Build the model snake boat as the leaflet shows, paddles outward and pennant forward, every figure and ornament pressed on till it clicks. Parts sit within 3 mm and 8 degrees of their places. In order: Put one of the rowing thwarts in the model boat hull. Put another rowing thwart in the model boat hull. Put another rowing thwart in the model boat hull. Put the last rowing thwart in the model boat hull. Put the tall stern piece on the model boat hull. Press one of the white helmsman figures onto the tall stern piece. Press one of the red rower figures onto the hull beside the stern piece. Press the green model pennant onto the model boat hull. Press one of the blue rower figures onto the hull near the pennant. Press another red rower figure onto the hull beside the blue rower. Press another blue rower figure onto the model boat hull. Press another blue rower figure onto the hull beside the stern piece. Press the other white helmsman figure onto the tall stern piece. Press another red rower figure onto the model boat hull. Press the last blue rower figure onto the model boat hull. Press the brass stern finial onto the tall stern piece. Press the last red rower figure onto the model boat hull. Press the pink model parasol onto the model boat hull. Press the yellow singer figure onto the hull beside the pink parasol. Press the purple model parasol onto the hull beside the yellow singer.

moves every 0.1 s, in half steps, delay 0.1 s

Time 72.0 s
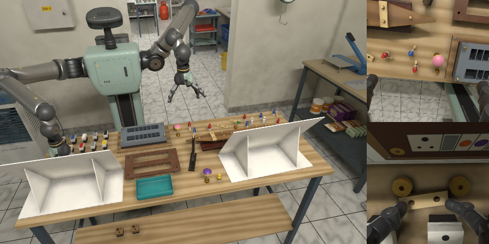C536 R347710447500600500403500475048t500464645i523587640m500530646r477586640e292608486 L494650504500600500402500479126t500576645i523398629m500426647r477398629e504559580

hold
R499496503
R499496503
hold
hold
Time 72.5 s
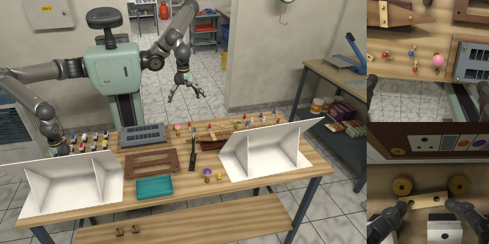C536 R347709447500600500403500475048t500464645i523587641m500530646r477586641e292608486 L494650504500600500402500479126t500576645i523398629m500426647r477398629e504559580

hold
hold
R501496502
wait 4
R499496503
hold
hold
hold
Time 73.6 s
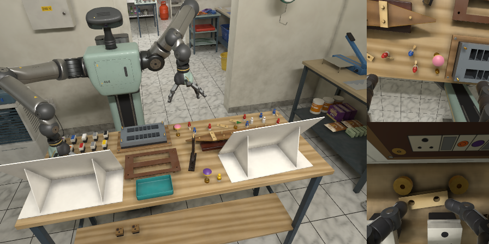C536 R347709447500600500403500475048t500464645i523587641m500530646r477586641e292608487 L494650504500600500402500479126t500576645i523398629m500426647r477398629e504559580

hold
hold
R501496502
hold
hold
R499498503
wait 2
R498496501
hold
